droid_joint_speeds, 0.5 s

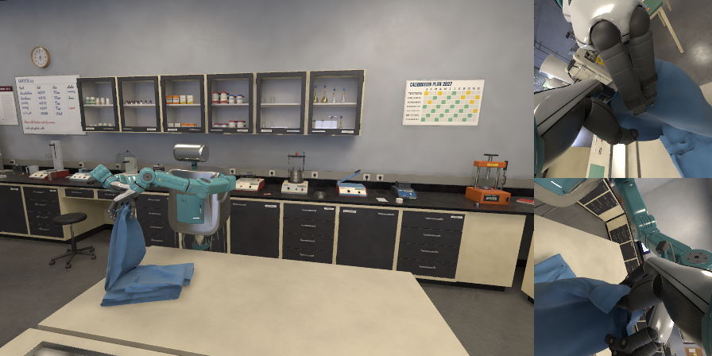R joints 95 26 -65 64 122 -79 -84, 557 -61 415, 30 37 -88, -47 86 20, 1, tips 15 36 125, 22 52 126, 5 53 127. L joints 99 1 -66 50 80 -70 -15, 616 -49 384, 13 3 -99, -50 87 -4, 47, tips 15 -17 124, 21 -76 125, 4 -81 125. Torso joints 357. Base. Camera 1535 862 778, -96 -23 -18, -24 97 1

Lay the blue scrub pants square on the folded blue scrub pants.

[0.00, 0.00, 0.00, 0.00, 0.00, 0.00, 0.00, 1.00, 0.000, 0.000, 0.000, 0.000, 0.000, 0.000, 0.000, 0.000, 0.000, 0.00, 0.01, 0.01, 0.02, 0.01, -0.01, -0.01, 0.67, 0.000, -0.009, 0.000, 0.000, 0.015, 0.000, 0.000, 0.015, 0.000, 0.000, 0.000, 0.000, 0.000]
